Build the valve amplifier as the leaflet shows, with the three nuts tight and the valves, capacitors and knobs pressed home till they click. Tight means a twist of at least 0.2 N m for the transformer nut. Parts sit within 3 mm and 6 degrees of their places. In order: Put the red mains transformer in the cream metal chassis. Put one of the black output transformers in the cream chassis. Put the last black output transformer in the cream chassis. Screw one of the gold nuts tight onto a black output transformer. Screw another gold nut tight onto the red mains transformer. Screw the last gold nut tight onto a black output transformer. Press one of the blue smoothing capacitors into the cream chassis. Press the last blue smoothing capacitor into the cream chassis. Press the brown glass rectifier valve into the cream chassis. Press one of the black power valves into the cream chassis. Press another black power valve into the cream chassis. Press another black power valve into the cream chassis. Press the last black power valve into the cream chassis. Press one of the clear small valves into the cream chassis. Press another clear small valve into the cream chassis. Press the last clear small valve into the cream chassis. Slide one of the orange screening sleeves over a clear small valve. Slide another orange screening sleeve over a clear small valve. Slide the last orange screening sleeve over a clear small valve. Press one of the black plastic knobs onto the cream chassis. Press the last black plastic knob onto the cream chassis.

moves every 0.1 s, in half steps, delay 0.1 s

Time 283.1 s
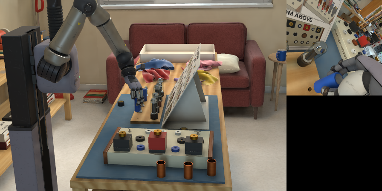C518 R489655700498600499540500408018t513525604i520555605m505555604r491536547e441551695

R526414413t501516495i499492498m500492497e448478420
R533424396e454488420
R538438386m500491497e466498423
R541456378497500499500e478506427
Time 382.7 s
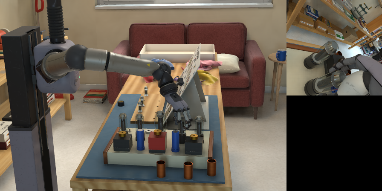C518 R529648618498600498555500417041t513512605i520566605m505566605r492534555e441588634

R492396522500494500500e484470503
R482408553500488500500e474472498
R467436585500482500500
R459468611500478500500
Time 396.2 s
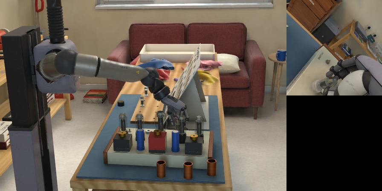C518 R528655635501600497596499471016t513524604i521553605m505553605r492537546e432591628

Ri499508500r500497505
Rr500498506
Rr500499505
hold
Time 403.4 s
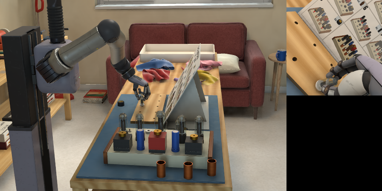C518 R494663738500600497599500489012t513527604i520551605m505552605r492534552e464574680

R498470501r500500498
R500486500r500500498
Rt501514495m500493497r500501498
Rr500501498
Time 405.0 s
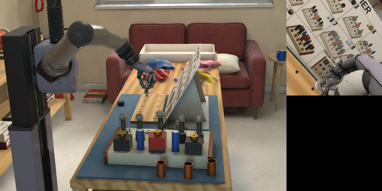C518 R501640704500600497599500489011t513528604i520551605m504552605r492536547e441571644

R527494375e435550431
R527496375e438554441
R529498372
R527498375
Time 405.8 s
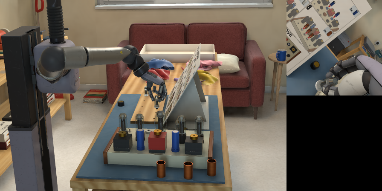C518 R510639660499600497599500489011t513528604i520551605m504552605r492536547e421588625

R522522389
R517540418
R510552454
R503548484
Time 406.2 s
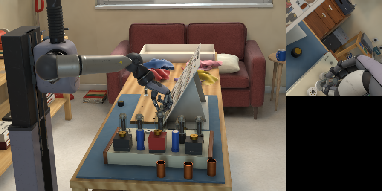C518 R514643640500600498599500488011t513528604i520551605m504552605r492536547e418594623

R501530497
Re501510497
R499502503
hold
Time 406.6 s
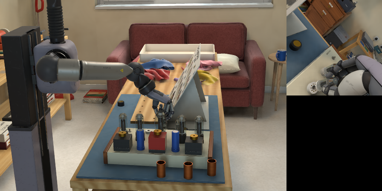C518 R514649638500600497599500488011t513528604i520551605m504552605r492536547e418595622

hold
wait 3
R501498504
hold
Rt501515495i498491497m500490496
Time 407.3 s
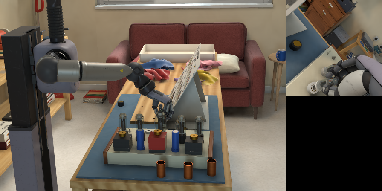C518 R514649638500600497599499488011t513528604i520551605m504552605r492536547e418596622

R499498503
hold
hold
R499502503497500499500
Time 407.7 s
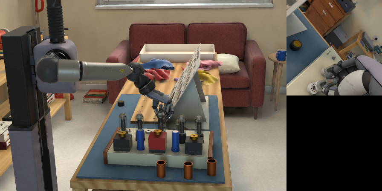C518 R514649638500600497599499488011t513527604i520550605m504551605r492536547e418596622

R499506503495500497500
R499508503
R498508501
hold
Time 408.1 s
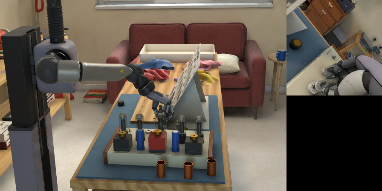C518 R514650638501600495599498488011t513527604i520550605m504551605r492536547e418596622

R499502503
hold
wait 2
R499502503
R499506503
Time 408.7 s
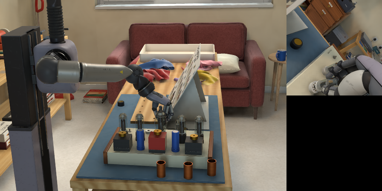C518 R514651638501600495599498488011t513527604i520550605m504551605r492536547e418597622

R499510503
R499510503
hold
hold
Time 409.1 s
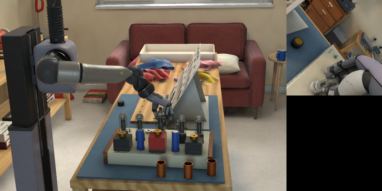C518 R514652638501600495599498488011t513527604i520550605m504551605r492536547e418597622

hold
R500508500t500517494
R500512500m500491495
R500518500
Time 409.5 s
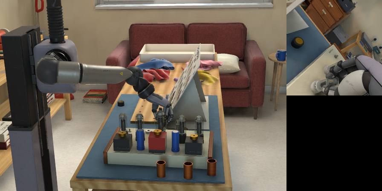C518 R514653638502600495599498488011t512527604i520550605m504551605r492536547e418597622

R500520500
R500518500t501519493i498491497m500490496
Rt502521492m500489495
Ri498490497
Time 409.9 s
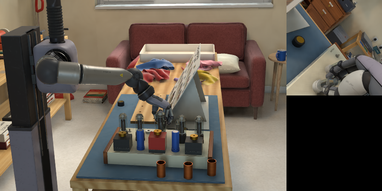C518 R514655638502600495599498488011t512527604i520550605m504551604r492536547e418597622

Ri498490496
hold
Rt501520492
R500504500
R500502500
R500500500t502521492
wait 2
Rt501516494i499492497m500491496
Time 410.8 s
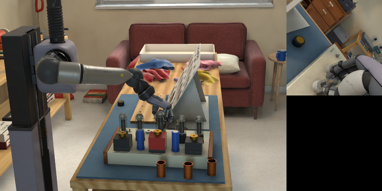C518 R514654638501600495599498488011t512527604i520551605m504551604r492536547e418597622

Rt500506499i500497499m500497499
Rt500499500i500501500m500501500
Rt500498500i500502500m500502500
Rt500497500i499503500m500503500
Rt500496500i499504500m500504500
Rt500493500i500508500m500507500r500499504
hold
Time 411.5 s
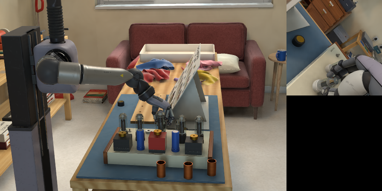C518 R514655638501600495599498488018t512524604i519554605m504555605r492536547e418597622

Ri501504500m501503500r500500505
Rr500499505
hold
Rr500499503
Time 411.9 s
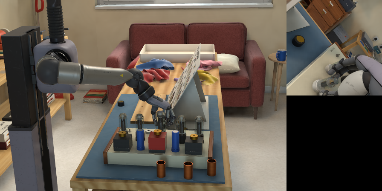C518 R514655638501600495599498488029t512518604i520560605m505560605r492535552e418597622

R499492503
R499468503
R499442509
R494434540500496500500
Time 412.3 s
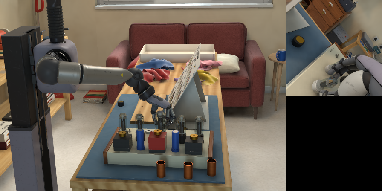C518 R514653638501600495599498488030t512518604i520560605m505560605r492534555e418597622

R490444577500494500500
R487464612500492500500
R486484627501490502500e531466517
R487494635501490502500e542462524
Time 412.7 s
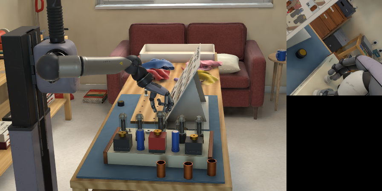C518 R513644648502600495600498491030t512518604i520560605m505560605r492534555e419593623

R487500635501490502500e550460530
R485500638500490500500e557454538
R483498639500490500500e559452543
R483494639502490499500e562452551
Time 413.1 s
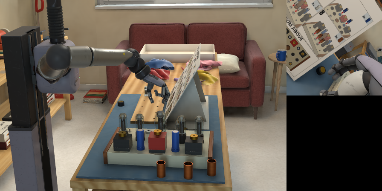C518 R511643671501600495600499496030t512518604i520560605m505560605r492534555e427585628

R483494637503490501500e564454559
R483496637503490501500e567456566
R481498637501490502500e568460576
R482500639500490500500e569464584
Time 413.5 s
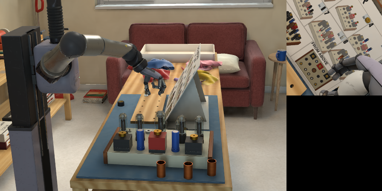C518 R508642695501600496600499502030t512518604i520560605m505560605r492534555e438577638

R482500639500490500500
R481502637502490499500
R482502635503490501500
R482502635503490501500e553488600
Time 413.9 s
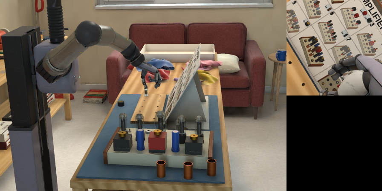C518 R505643719501600496600499508030t512518604i520560605m505560605r492534555e450571654

R485502636501490502500e548496606
R487502637500490500500e543502608
R488502639502490499500e536506612
R485502638502488499500e529510612
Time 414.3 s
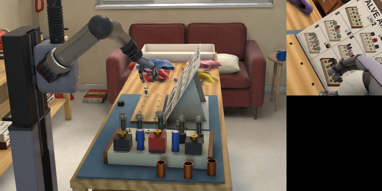C518 R502643742500600496599500514030t512518604i520560605m505560605r492534555e459569673

R485506636502490499500e523516612
R484518628502490499500e517524608
R483532613502492499500e514532599
R488546576500492500500
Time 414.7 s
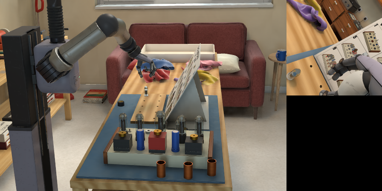C518 R500644766501600496598500520030t512518604i520560605m505560605r492534555e463571692

R492552539
R498540511
R500522500502500499500
R500506500
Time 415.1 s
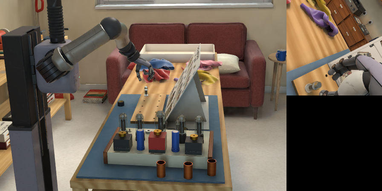C518 R499652776501600496597500523030t512518604i520560605m505560605r492534555e465576702

hold
hold
R504508499t501498500i500503500m500503500
R506520498
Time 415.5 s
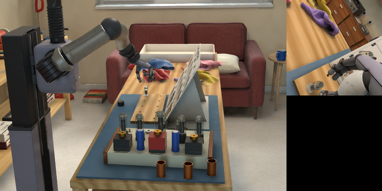C518 R499653776501600497597500523030t512518604i520561605m505560605r492534555e465577702

R506544498
R504560499
R500554500
R498536501
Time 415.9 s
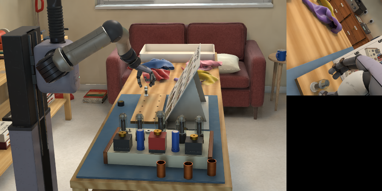C518 R500661775501600497597500523034t513516604i520563605m505563605r492534555e466579704

R498516501
hold
hold
hold
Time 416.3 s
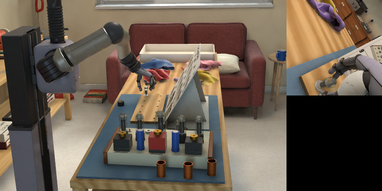C518 R500664775501600497597500523034t513516604i520563605m505563605r492534555e467581706

hold
hold
hold
R499500498
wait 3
Rt500504500i500497500m500497500
R498498501t500512500i500489500m500489500
Ri500489500
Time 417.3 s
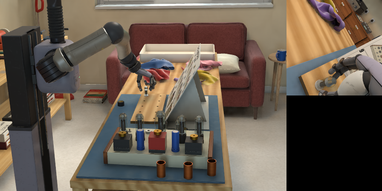C518 R500664775501600497597500523031t513518604i520562605m505561605r492534555e467581705

Rt500501500i500499500m500500501
Rt500506498i499498499m500498499r500500499
Rt501513496i499494498m499494498r500500497
Rt502518495i499491498m499490497
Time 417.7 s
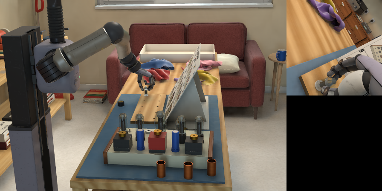C518 R500664775501600497597500523015t513527603i520555605m505555605r492534555e467581705

Rt502514495i499492498
Rt501514495i499492498r500500498
R498490501i499491498r500500498e502502493
R498480501m500492497r500500498
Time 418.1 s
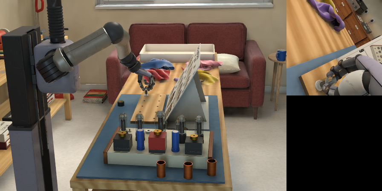C518 R500664775501600497597500523011t513529603i520553605m505553605r492534552e467581705

R498462501r500500498
R497450499
R498458501i498492497r500501498
R498476501
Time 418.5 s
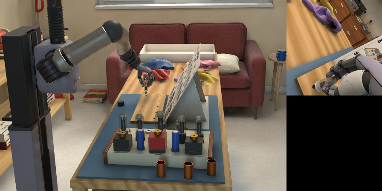C518 R499658775501600497597500523011t513529603i520553605m505552605r492534549e466579704

hold
Rm500493497r500501499
hold
R499494496
R498472475500502500500
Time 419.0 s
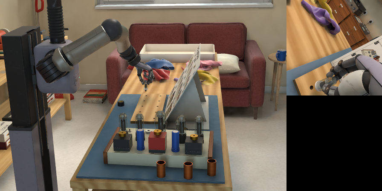C518 R499656775501600497597500523011t513529603i520553605m505552605r492536548e465578703

R500448449502506499500
R500434418502508499500e482456415
R498434393500510500500e477456396
R499444378500510500500e472464385
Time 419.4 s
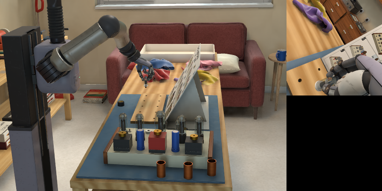C518 R499648766501600498598499520011t513529603i520553605m505552605r492536547e464573695

R501454373500510500500e464470381
R504466368499510498500e457482379
R503476364500510500500e453492379
R501484360500510500500e446502379
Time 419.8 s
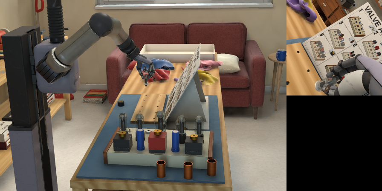C518 R500640744502600498599499514011t513529603i520553605m505552605r492536547e458567675

R500490361500510500500e441510381
R498496363497510499500e434520387
R497498366497510499500e430528393
R496498364498510501500
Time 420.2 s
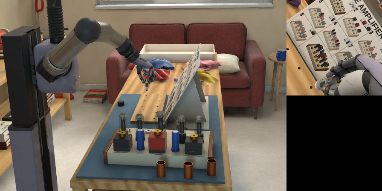C518 R500639719502600498600498508011t513529603i520553605m505552605r492536547e448569654

R498498363500510500500
R500500363500510500500
R503500366500510500500
R503500364499510498500e412576426
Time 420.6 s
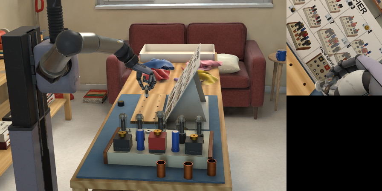C518 R500639695502600499600498502011t513529603i520553605m505552605r492536547e434576636

R502500362499510498500e413584436
R502500362497510499500e416588446
R502502362498510501500
R503500364498510501500
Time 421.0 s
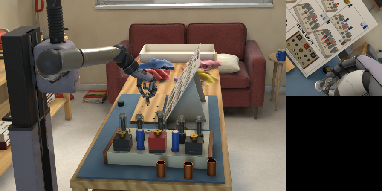C518 R500639671503600499600497497011t513529603i520553605m505552605r492536547e418590624

R500502367500510500500
R498510374500510500500
R498524387499510498500
R499542422
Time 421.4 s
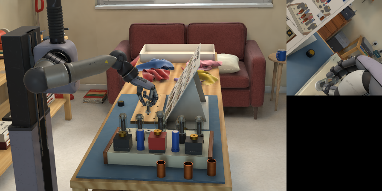C518 R500640647503600499600497491011t513529603i520553605m505552605r492536547e407604620

R500552462
R501540489498502501500
hold
hold
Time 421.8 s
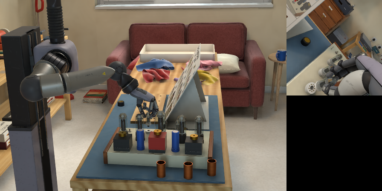C518 R500648640503600498599496488011t513529603i520553605m505552605r492536547e404611619

hold
R501500502
hold
R501504504
R502510506
R500514506
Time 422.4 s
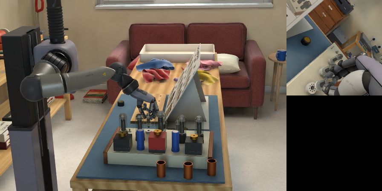C518 R501648640503600498599496488011t513529603i520553605m505552605r492536547e404610619

R499516504
R499512503
hold
hold
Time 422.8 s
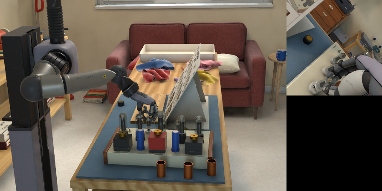C518 R500651640503600498599497488011t513529603i520553605m505552605r492536547e404611619

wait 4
R501498504
hold
hold
R501500502
hold
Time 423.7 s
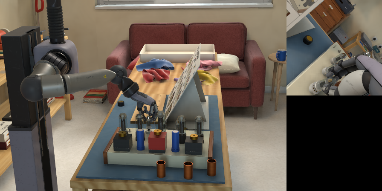C518 R501651640503600498599496488011t513529603i520553605m505552605r492536547e404611619

hold
R500500500
R500502500
R500504500
R500506500
R500508500
R501508502
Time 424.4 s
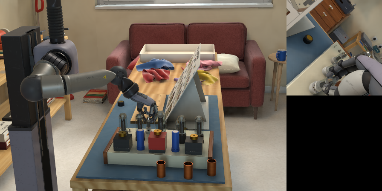C518 R501652640503600498599496488011t513529603i520553605m505552605r492536547e404611619

R501508502
hold
hold
hold
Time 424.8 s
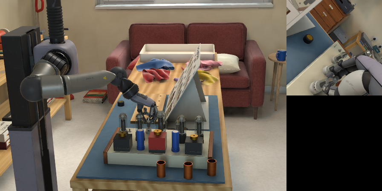C518 R501652640504600498599496488011t513529603i520553605m505552605r492536547e404611619

R501510502500500500500t501517493i498490496m500492496
R501514502t502522490i498487495m500489495
R499520504t502523490r500500499
R499522504
R499520503
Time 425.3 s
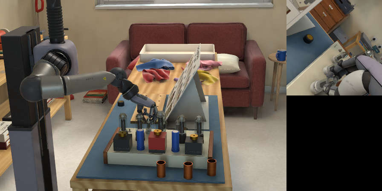C518 R501653640504600498599495488010t512530603i520552605m505552605r492536547e404611619

hold
hold
hold
R501510502
R501506502
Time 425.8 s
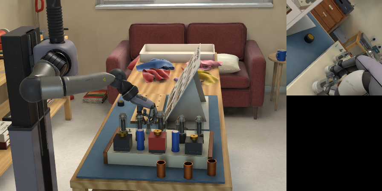C518 R500654640505600498599495488010t512529603i520552604m505552605r492536547e403612619

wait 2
R501506502
Rt504523490
hold
Rt503518493i498490496m500491496
Rt501506498i499497499m500497499
Rt500499500i500501500m500501500
Rt500498500i500502500m500502500
Rt500497500i500503500m500503500
